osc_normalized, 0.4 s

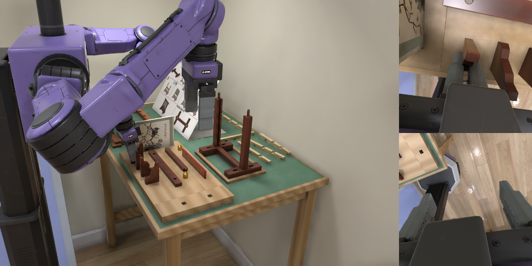R 349 -383 363, 0 0 -100, 0 -100 0, 94. L 254 77 28, 20 4 -98, 19 -98 0, 11. Base. Camera 141 -1060 653, 27 86 -43, 96 -29 3

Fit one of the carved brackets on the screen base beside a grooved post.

[0.000, 0.000, 0.000, 0.000, 0.000, 0.000, -1.00, 0.006, 0.003, 0.133, 0.000, 0.000, 0.000, 0.99, 0.000, 0.000, 0.000]
